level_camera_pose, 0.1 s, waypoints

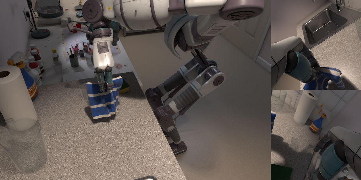R -128 477 916, 0 100 0, -96 0 -28, 58, tips 21 19 153, 30 97 155, 6 97 154. L -109 508 652, 1 100 -1, -29 1 96, 0, tips 20 -47 154, 28 -65 155, 6 -61 154. Camera 832, 1 63 78, 100 -1 0
R468619479500600500404500472058t500500500i500500500m500500500 L473627413501600499471501596000t500500500i500500500m500500500

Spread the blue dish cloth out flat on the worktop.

R468619479500600499404500471058 L473627413501600499472501596000t506464484i501523489m501511494
